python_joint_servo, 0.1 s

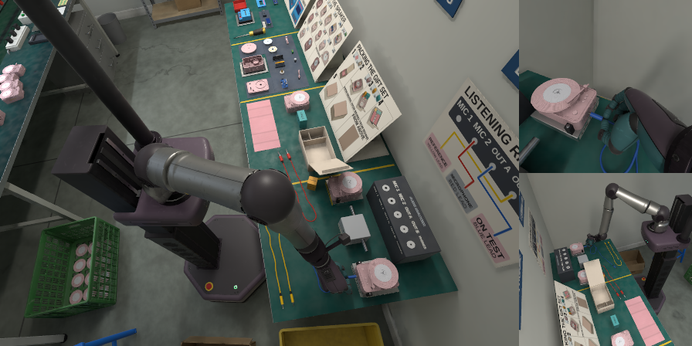R joints 26 71 8 98 32 -39 26, 578 -212 48, 47 12 -87, 24 -97 0, 0, tips 18 36 106, 19 54 109, 7 43 67, -10 40 59, -21 40 53. Torso joints 881. Base. Camera 402 -338 997, -12 49 -87, 99 4 -11
arm.servo_j([0.448, 1.234, 0.137, 1.714, 0.556, -0.679, 0.450])
arm.gripper.move(0.000)
arm.move_thumb(0.018, 0.036, 0.106)
arm.move_index(0.019, 0.054, 0.109)
arm.move_middle(0.007, 0.043, 0.067)
arm.move_ring(-0.010, 0.040, 0.059)
arm.move_little(-0.021, 0.040, 0.053)
torso.move(0.881)
base.move(0.000, 0.000, 0.000)

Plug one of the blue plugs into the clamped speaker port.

arm.servo_j([0.448, 1.234, 0.137, 1.713, 0.556, -0.679, 0.450])
arm.move_thumb(0.018, 0.040, 0.105)
arm.move_index(0.019, 0.050, 0.106)
arm.move_middle(0.007, 0.043, 0.065)
arm.move_ring(-0.010, 0.041, 0.058)
arm.move_little(-0.021, 0.041, 0.052)
